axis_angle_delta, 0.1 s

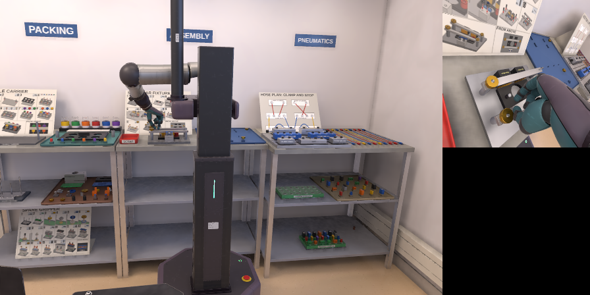R 423 272 86, 1 -1 -100, 63 -78 2, 0, tips 11 47 117, 15 74 126, 6 44 74, -10 40 63, -21 39 59. Base. Camera -1489 187 472, 96 -15 -25, -15 -99 3

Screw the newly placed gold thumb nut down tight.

position: -0.4 1.1 0.1; rotation: 0.73 0.18 0.66 0.8; gripper: 5.0; thumb: 1.0 -5.5 0.5; index: 0.0 0.0 0.0; middle: 0.0 0.0 0.0; ring: 0.0 0.0 0.1; little: 0.0 0.0 0.1
base: 0.0 0.0 0.0
